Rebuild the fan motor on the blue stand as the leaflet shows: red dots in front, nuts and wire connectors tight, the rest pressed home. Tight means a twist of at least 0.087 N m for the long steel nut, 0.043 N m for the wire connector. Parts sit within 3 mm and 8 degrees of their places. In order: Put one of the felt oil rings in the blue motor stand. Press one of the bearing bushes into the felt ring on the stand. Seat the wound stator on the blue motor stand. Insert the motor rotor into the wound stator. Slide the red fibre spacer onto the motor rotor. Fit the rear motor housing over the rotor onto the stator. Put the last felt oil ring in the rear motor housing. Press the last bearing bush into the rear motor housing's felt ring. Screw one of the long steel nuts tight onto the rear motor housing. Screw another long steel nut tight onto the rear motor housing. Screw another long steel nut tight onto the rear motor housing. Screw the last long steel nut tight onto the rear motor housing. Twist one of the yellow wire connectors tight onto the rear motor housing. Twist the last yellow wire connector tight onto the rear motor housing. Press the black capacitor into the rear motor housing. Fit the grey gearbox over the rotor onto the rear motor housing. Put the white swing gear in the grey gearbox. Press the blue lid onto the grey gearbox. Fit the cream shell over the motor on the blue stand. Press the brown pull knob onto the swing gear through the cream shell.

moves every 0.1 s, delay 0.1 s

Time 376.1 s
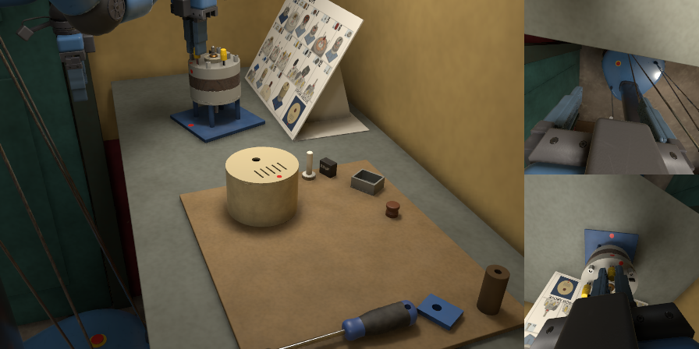C531 R459590540499600500420500560014e429547468 L396607525500600500528500404094e318544506

hold
hold
R501500499500514499500
R501500499500535499500
R501500499499547500500
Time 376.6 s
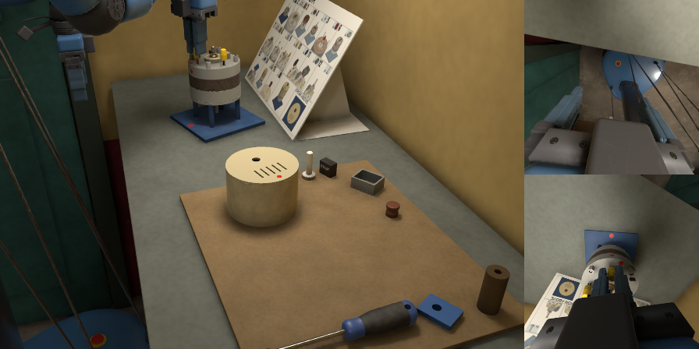C531 R459590540499600500426500567014e428547468 L396607525500600500528500404094e318544506

R501500499499550500500
R501500499499551500500
R501500499499552499500
R501500499499551499500
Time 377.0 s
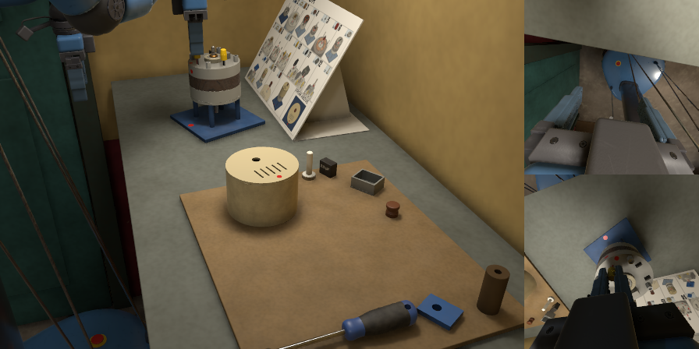C531 R459590540499600500490500600014e429547468 L396607525500600500528500404094e318544506

R501500499500551500500
R501500498500551500500
R501500498499551500500
R501500498499551500500
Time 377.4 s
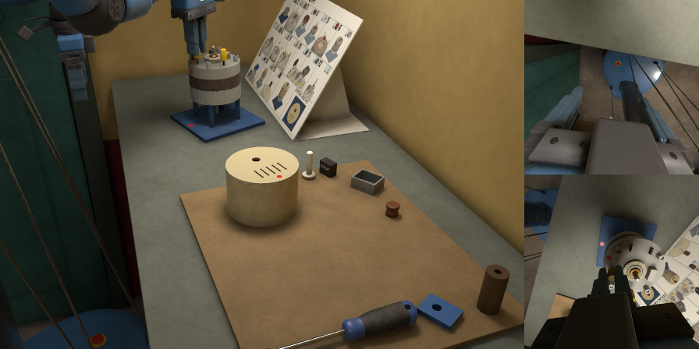C531 R459591540499600500563500578014e428547467 L396607525500600500528500404094e318544506

R501500498499551500500
R501500498499551500500
R501500498499551500500
R501500498499551500500
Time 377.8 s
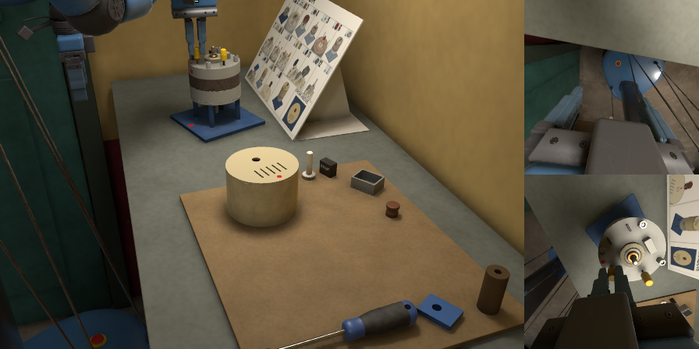C531 R459591540499600500598501522014e428547468 L396607525500600500528500404094e318544506

R501500498499551500500
R501500498499551500500
R501500498499551500500
R501500498499551500500
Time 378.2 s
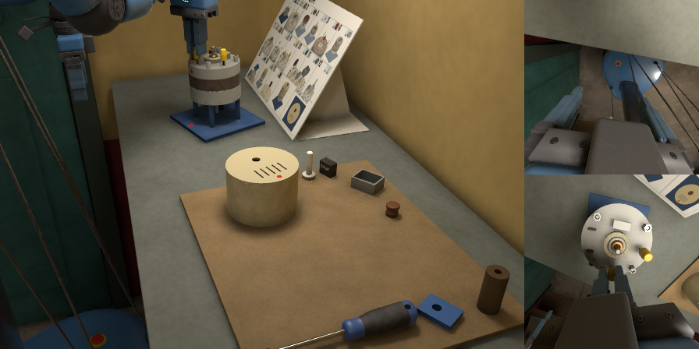C531 R460591540499600500585501448014e428547468 L396607525500600500528500404094e318544506

R501500498499552500500
R501500498499551500500
R501500498499551500500
R501500498499551500500
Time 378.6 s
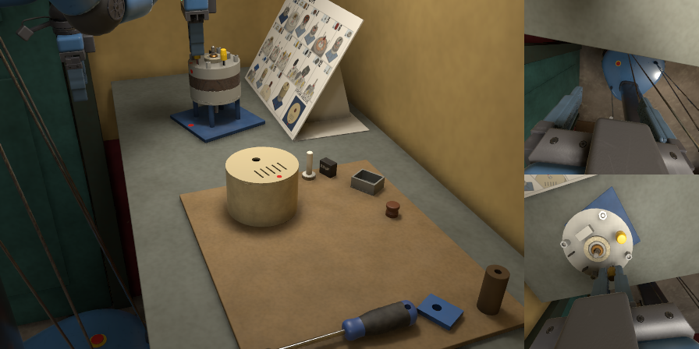C531 R460591540499600500515500401014e429547468 L396607525500600500528500404094e318544506

R501500498499551499500
R501500498499551499500
R501500498499551500500
R501500498500551500500
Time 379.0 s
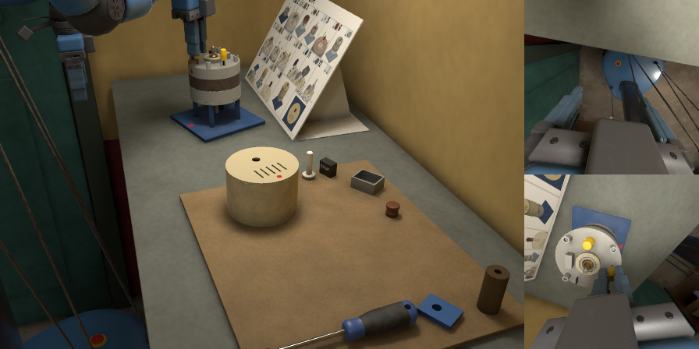C531 R459591540500600500442500419014e428547468 L396607525500600500528500404094e318544506

R501500499499551500500
R501500499499552500500
R501500499500551499500
R501500498500537499500
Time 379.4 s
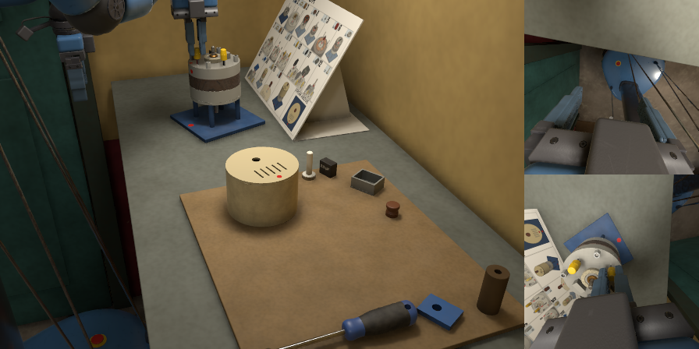C531 R459591540499600500404499473014e429547468 L396607525500600500528500404094e318544506

R501500498499517500500
hold
hold
R500500499500500500500
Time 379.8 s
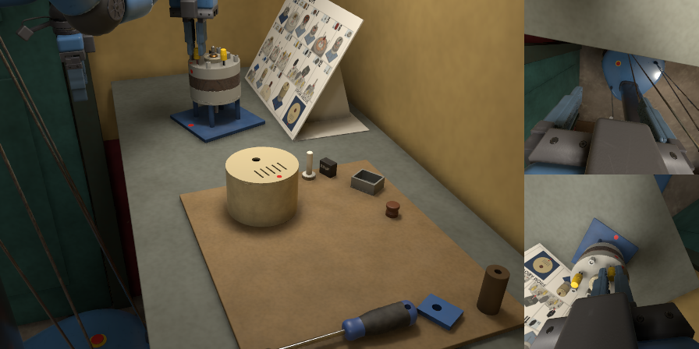C531 R459591540499600500401499517014e428547468 L396607525500600500528500404094e318544506

hold
hold
hold
R500500500
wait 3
R500500500500500500514
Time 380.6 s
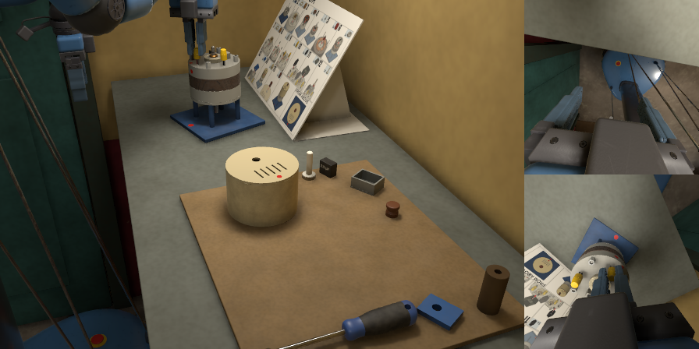C531 R459591540499600500401499517014e428547468 L396607524500600500528500404094e318544506

R500500500500500500507
hold
hold
hold
hold
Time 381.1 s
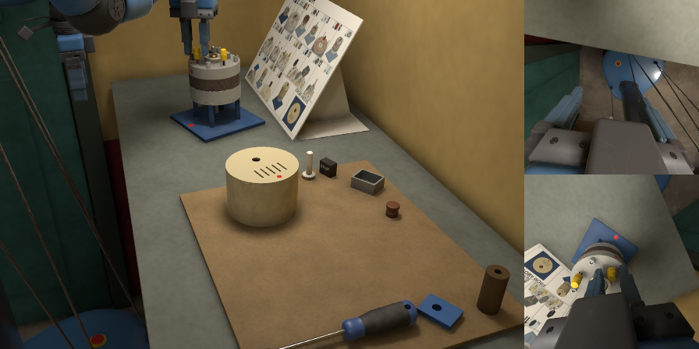C531 R459591540499600500401499517022e428547468 L396607524500600500528500404094e318544506

R500499499500499500500
R500499499500484500500
R501500500500463500500
R501500500500451500500
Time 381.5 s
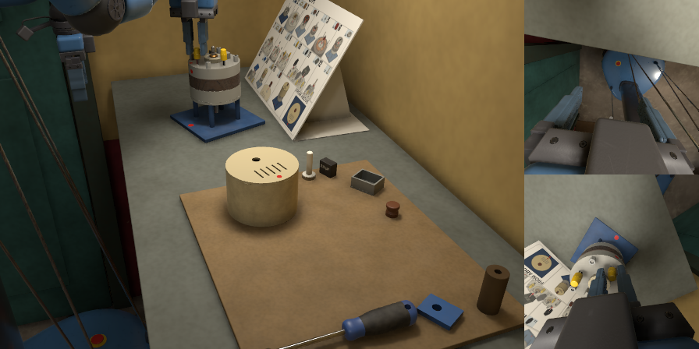C531 R459591539499600500400499507021e428547468 L396607524500600500528500404094e318544506

R500500500500448500500
R499500500500448500500
R499500500501448500500
R500500499501448500500
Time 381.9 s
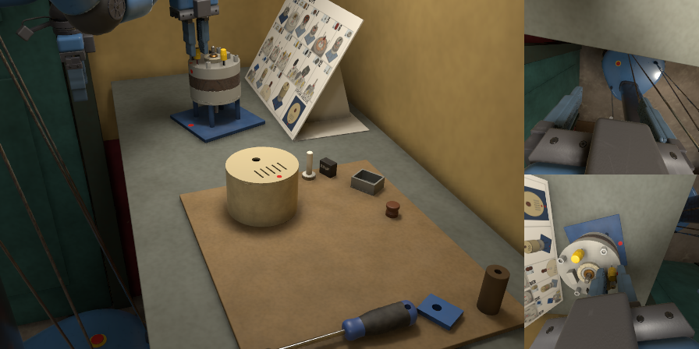C531 R460591540500600499424499435021e428547468 L396607524500600500528500404094e318544506

R500500499500448500500
R500499500500448500500
R500499500500448500500
R500500500500448500500
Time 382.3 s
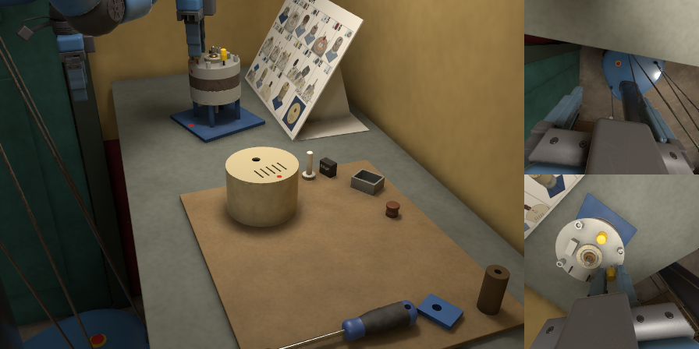C531 R460591539500600500494500400021e428547468 L396607524500600500528500404094e318544506

R500500500500448500500
R500499500500448500500
R500499500500448500500
R500500500500463500500
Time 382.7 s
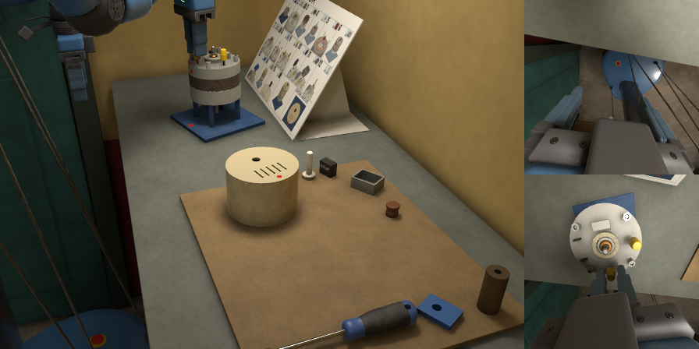C531 R460591539500600500567500426021e428547467 L396607524500600500528500404094e318544506

R500500500500485500500
hold
R500500500500500500487
hold
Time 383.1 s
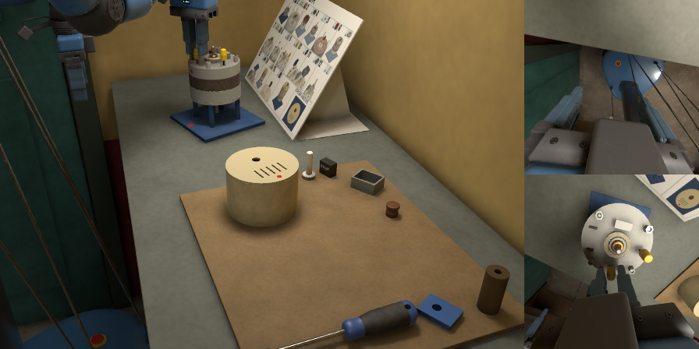C531 R460591540500600500588500452021e428547468 L396607524500600500528500404094e318544506

hold
hold
hold
hold
R501499499500501500500
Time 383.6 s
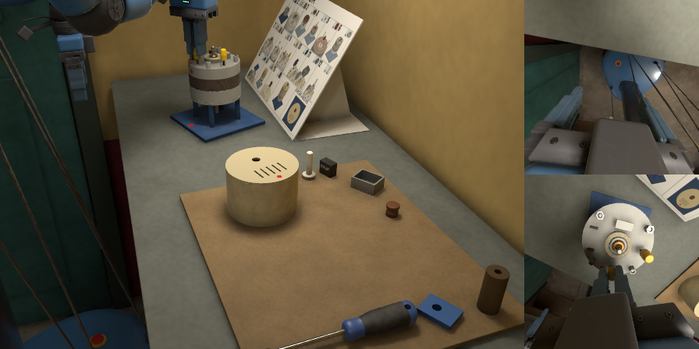C531 R459591540500600500588500452014e428547468 L396607525500600500528500404094e318544506

R501499499500516500500
R501499499499537500500
R501500499499549500500
R501500499500553500500
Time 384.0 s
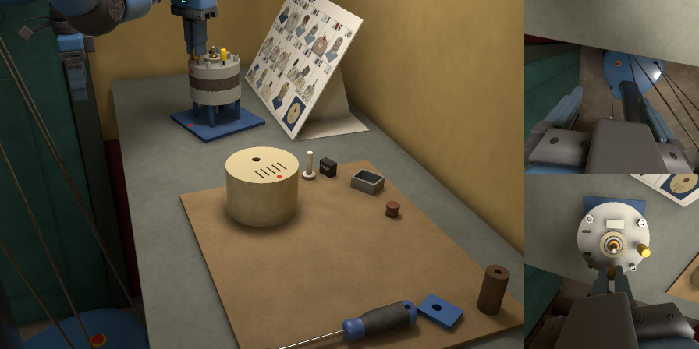C531 R459591540499600500572500430014e428547468 L396607525500600500528500404094e318544506

R501500499500553499500
R501500499499553499500
R501500499499553500500
R501500499500552500500
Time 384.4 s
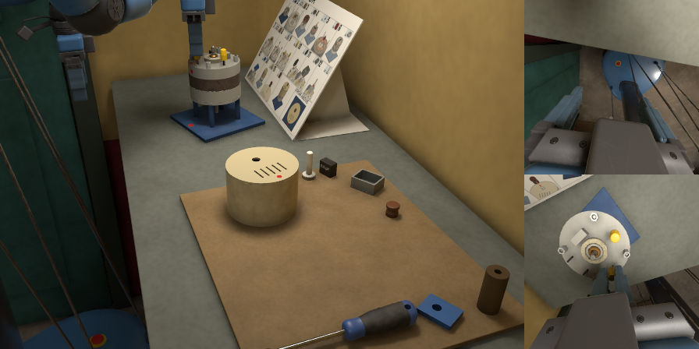C531 R459591540500600500500500400014e428547468 L396607525500600500528500404094e318544506

R500500499500538500500
R499500499500516500500
hold
hold
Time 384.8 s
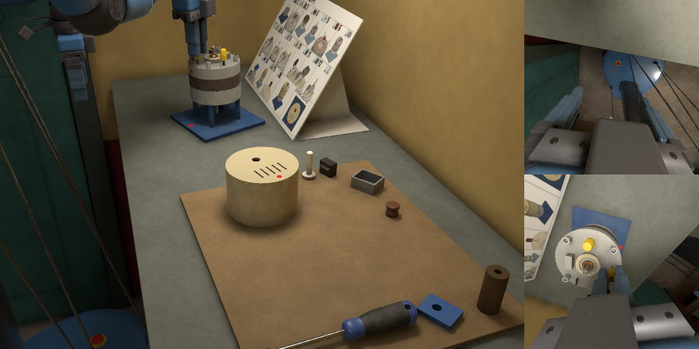C531 R460591539500600500449500414014e428547468 L396607524500600500528500404094e318544506

R500500500500500500515
R500499500500500500508
hold
hold
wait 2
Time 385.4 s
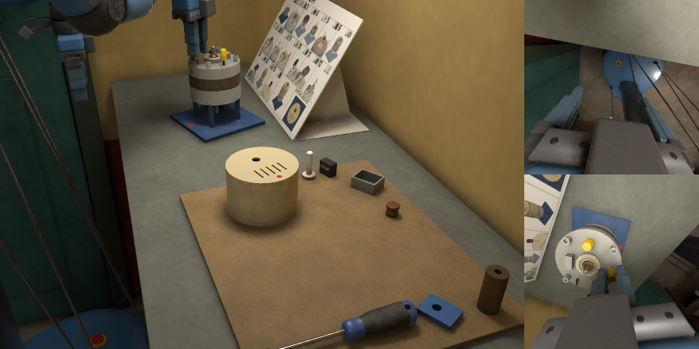C531 R460591539500600500449500414022e428547468 L396607524500600500528500404094e318544506

hold
hold
R502492499500499500500
R506485497500497500525
R519481490500492500500
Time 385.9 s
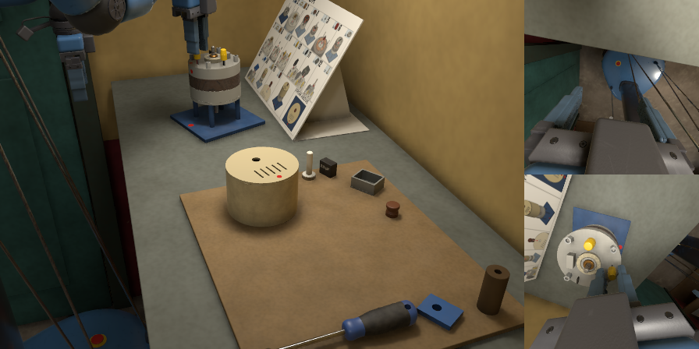C531 R460588539500600500450500413022e429547468 L396607524500600500528500404094e318544506

R532482480500485500500
R542489472500480500500
R548498467500478500500
R548505465499477500500
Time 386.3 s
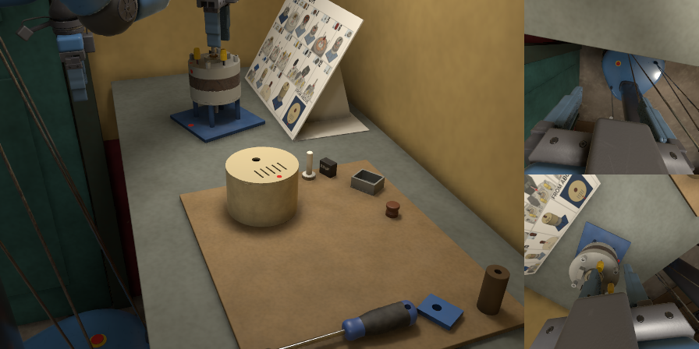C531 R475583530500600500473500404047e434546465 L396607525500600500528500404094e318544506

R545510465499476500500
R543515465500477500500
R542518463500478500500
R540520461500478499500
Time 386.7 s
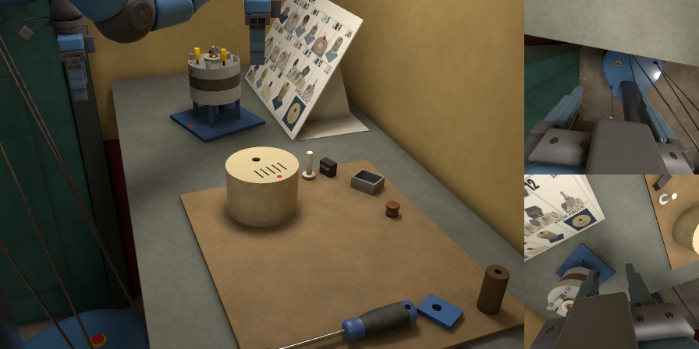C531 R496588514499600500508500400047e443547458 L396607524500600500528500404094e318544506

R539521461500478499500
R538524461500478499500
R536527461500478499500
R533531462500480500500
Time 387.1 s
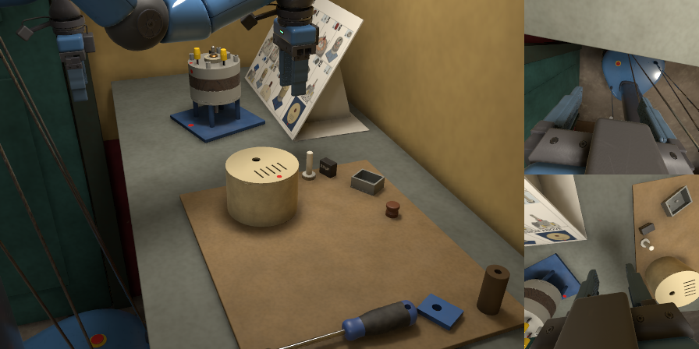C531 R513598497500600500540500409047e449548450 L396607524500600500528500404094e318544506

R530533465500481500500
R525535469500483499500
R519536475500486499500
R512529485500492499500
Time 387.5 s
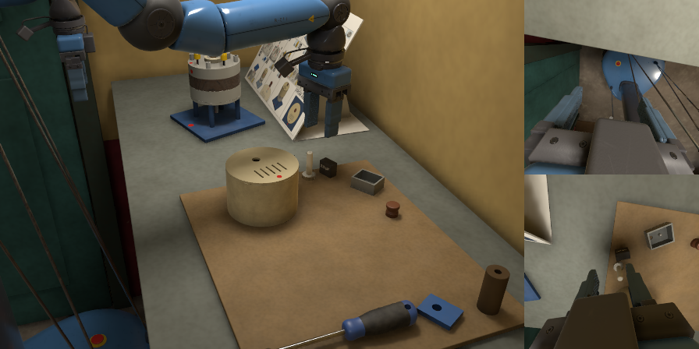C531 R526614482499600500564501423047e456546444 L396607524500600500528500404094e318544506

R505519494500497499500
R501510498
hold
hold
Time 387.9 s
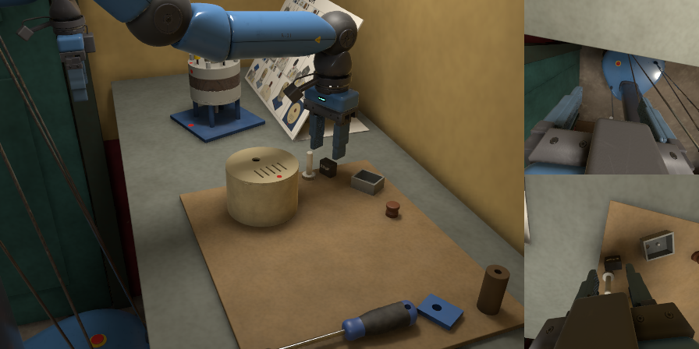C531 R528621479500600500568500426047e459544444 L396607524500600500528500404094e318544506

hold
R502509500500502500500
R504517499500505500500
R503519499
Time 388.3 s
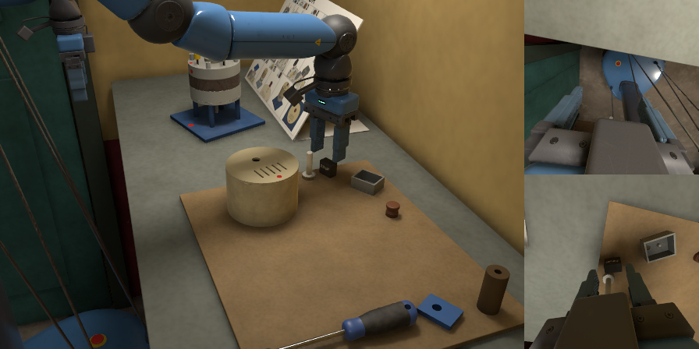C531 R529624479500600500566500425047e460543444 L396607524500600500528500404094e318544506

R501516499500501500477
R499510499
hold
R500500500
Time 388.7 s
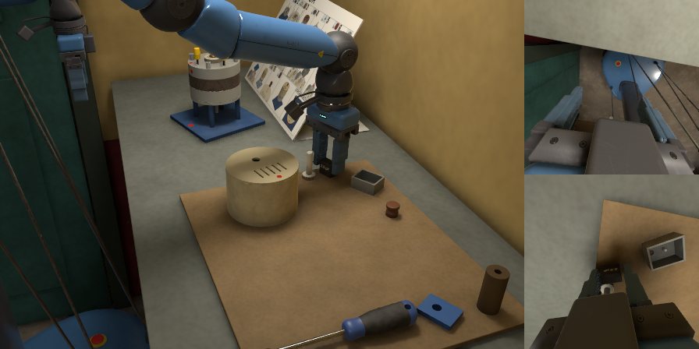C531 R529630479500600500564500423033e464539446 L396607525500600500528500404094e318544506

hold
hold
R500500500500500500491
hold
hold
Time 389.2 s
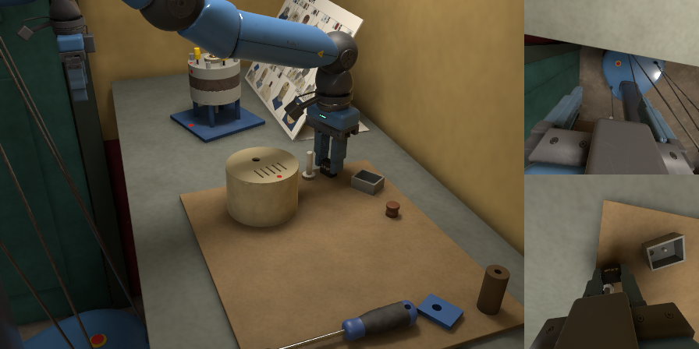C531 R529630479500600500564500423031e464539446 L396607524500600500528500404094e318544506

R498492501
R496482505500498500500
R491471515500492500500
R484463526500486500500
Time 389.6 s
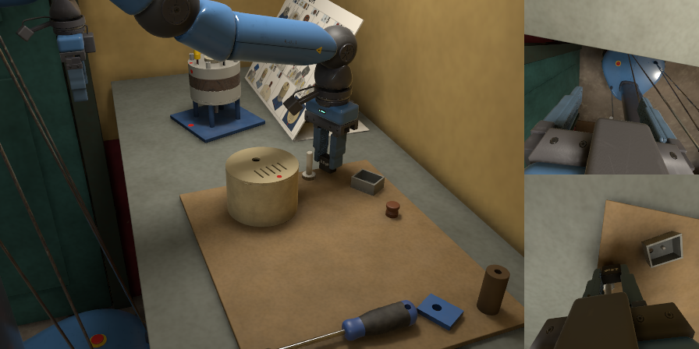C531 R529626480500600500565500424031e461542445 L396607524500600500528500404094e318544506

R478461535500482500500
R475462540499480500500
R473464541499478500500
R471465542500477501500
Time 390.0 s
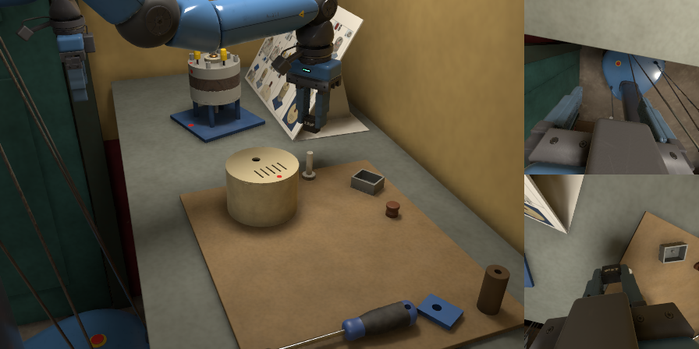C531 R520610494501600500582499443031e453546449 L396607524500600500528500404094e318544506

R469467542500477501500
R468469543500478501500
R467471543500477501500
R465473542500477500500
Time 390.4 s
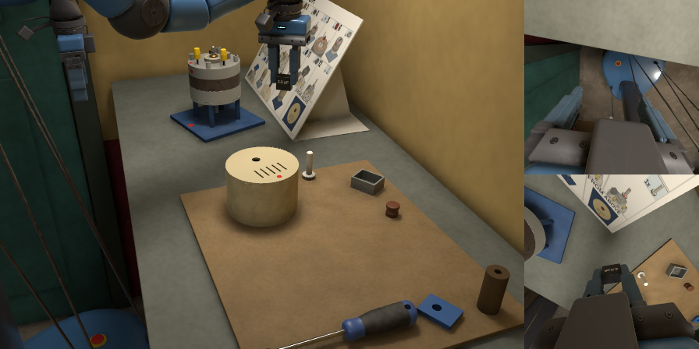C531 R506595512500600500597500475031e448545457 L396607524500600500528500404094e318544506

R462475542500476500500
R460478541500476501500
R460479540500476501500
R458481540500475500500
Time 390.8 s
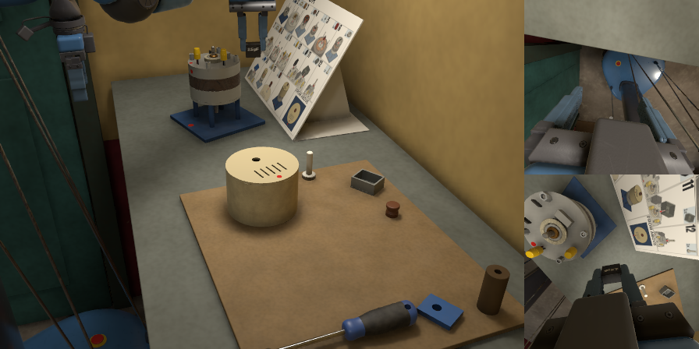C531 R489584531500600499599500511031e443541468 L396607525500600500528500404094e318544506

R455486540501475500500
R454494538501475501500
R462509531500479501500
R472522522500485500500
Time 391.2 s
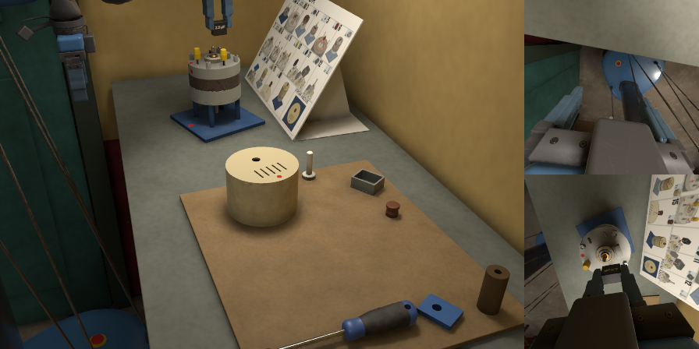C531 R469578548500600500588500548031e435536478 L396607524500600500528500404094e318544506

R485524511501493500500
R496520503501498500500
R500512499
hold
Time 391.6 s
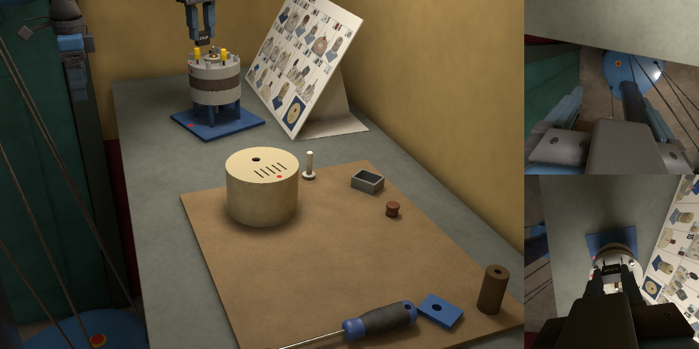C531 R461586555500600500580500560031e432535480 L396607525500600500528500404094e318544506

hold
hold
hold
R501501501
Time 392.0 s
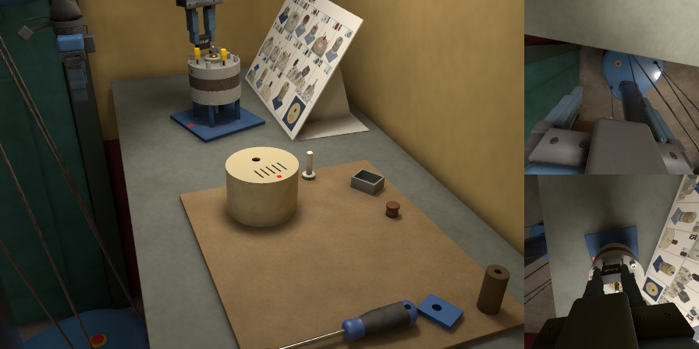C531 R461588554500600500580500560031e432535480 L396607524500600500528500404094e318544506

R502503502500501500500
R501504502
R500505501
R500505500
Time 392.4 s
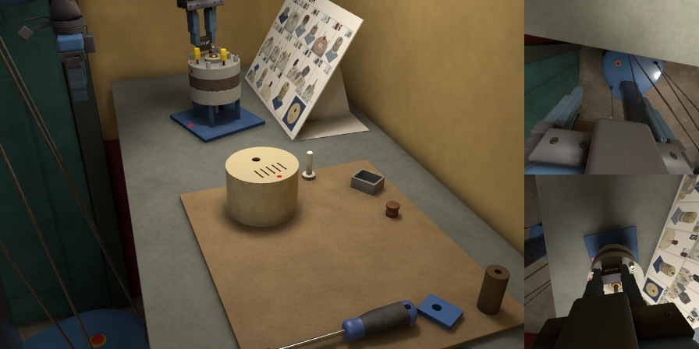C531 R462590555500600500580500560031e432534481 L396607524500600500528500404094e318544506

R500506500
R500506500
R500506500
R500508500
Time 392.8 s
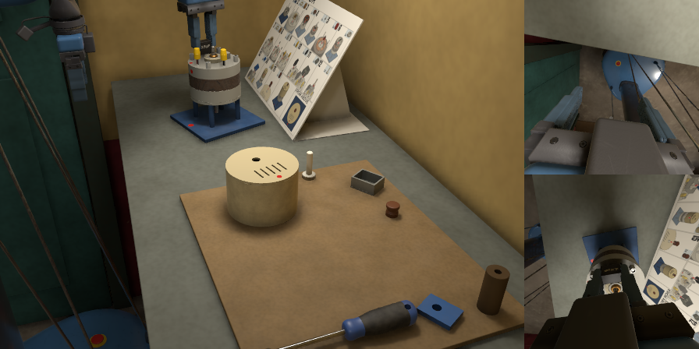C531 R462592555500600500580500559031e432534481 L396607524500600500528500404094e318544506

R500509499
R500509499
hold
R500506499
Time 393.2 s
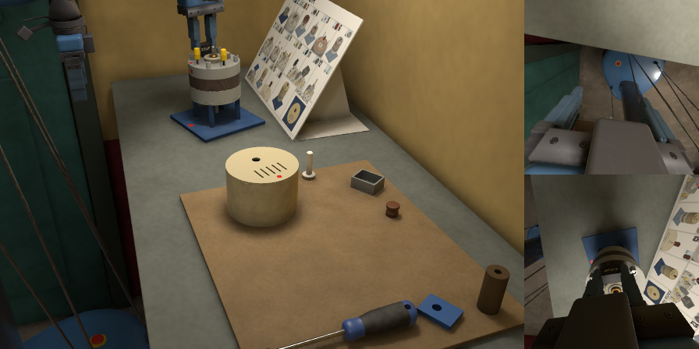C531 R462593555500600500580500560031e432534481 L396607524500600500528500404094e318544506

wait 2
R500504499
R500502499500500500515
R500502499500500500508
hold
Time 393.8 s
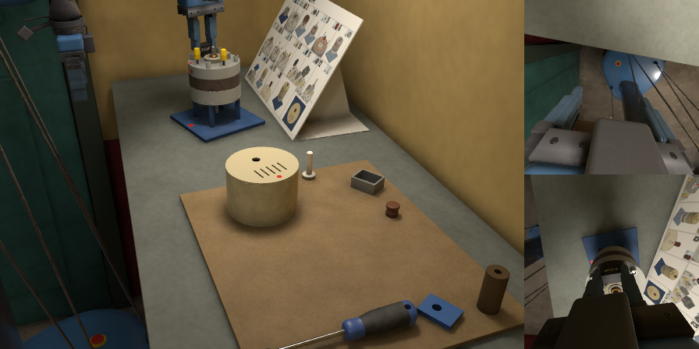C531 R462593555500600500580500560031e432534481 L396607524500600500528500404094e318544506

hold
hold
R500500500
hold
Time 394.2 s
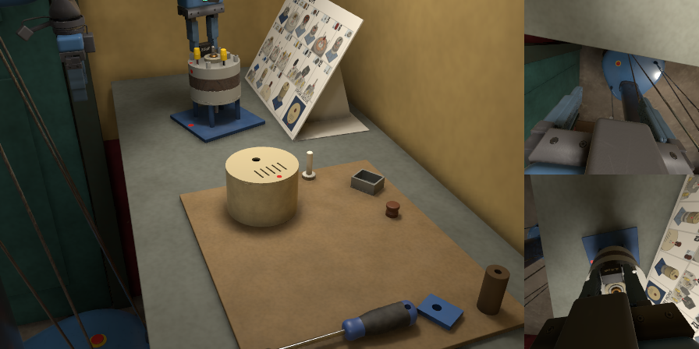C531 R462594555500600500580500559039e432535480 L396607524500600500528500404094e318544506

hold
R500491499
R502482497500501500527
R512476488501505500500
R524475477502510501500
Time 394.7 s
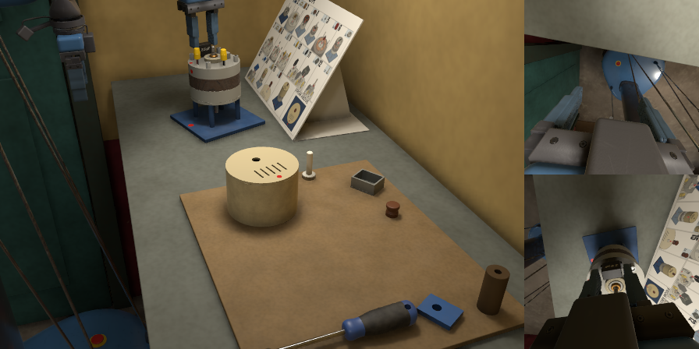C531 R462590554500600500581500559039e432535480 L396607525500600500528500404094e318544506

R536483467503514501500
R543493460504517501500
R545501457504519501500
R543505458504519501500
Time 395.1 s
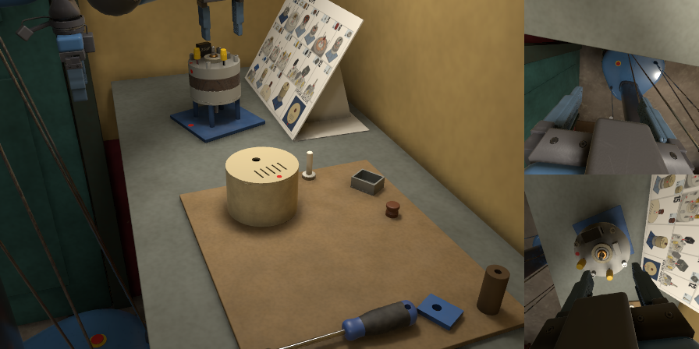C531 R476582541500600505591498542066e438541471 L396607525500600500528500404094e318544506

R542508459504518500500
R542510459504518500500
R542512459504518500500
R543514458504518500500
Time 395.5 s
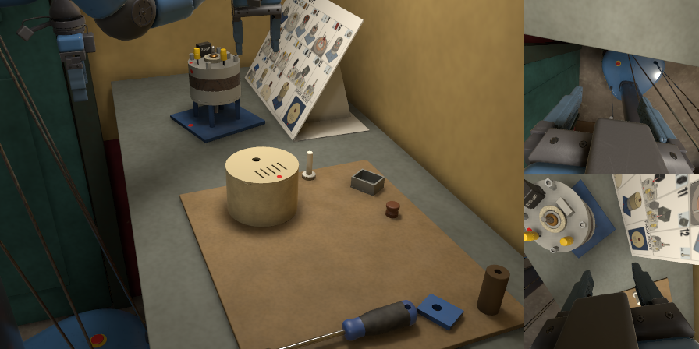C531 R496585523501599512599497514066e444547458 L396607524500600500528500404094e318544506

R542514457504518500500
R540516457504518499500
R538518458504519499500
R536519460504518499500
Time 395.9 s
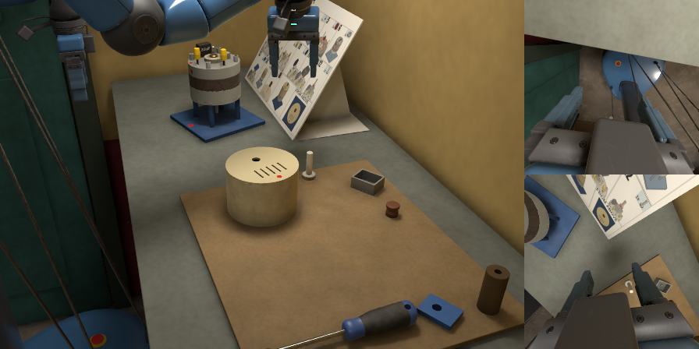C531 R515592504505598518599498486066e448550447 L396607524500600500528500404094e318544506

R536521459504518499500
R538525458503518499500
R538527458503517499500
R536529459504517498500
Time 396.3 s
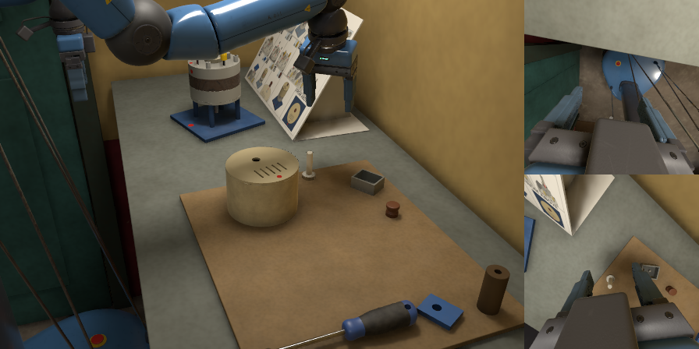C531 R531602486511597521591499459066e453550439 L396607524500600500528500404094e318544506

R531532464503515498500
R525533470502512499500
R515528481501508499500
R507520492501504499500
